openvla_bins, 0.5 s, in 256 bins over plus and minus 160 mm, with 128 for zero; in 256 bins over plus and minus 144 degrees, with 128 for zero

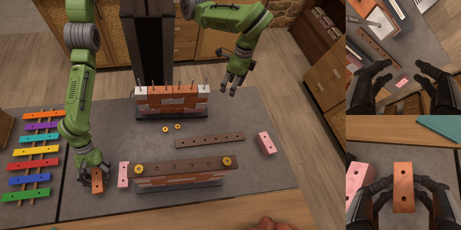R -293 252 716, 10 86 49, -97 20 -14, 33, tips 19 -24 146, 18 25 145, -18 25 146, -18 -24 145. L 228 -110 705, 3 59 81, 58 -67 47, 49, tips 18 33 146, 18 -32 146, -18 -32 146, -18 32 146. Base. Camera 782, 2 -48 -88

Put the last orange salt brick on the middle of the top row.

128 112 100 128 128 128 37 128 128 128 128 128 128 128 128 128 128 128 128 128 128 128 128 128 128 99 128 128 128 128 128 128 128 128 128 128 128 128 128 128 128
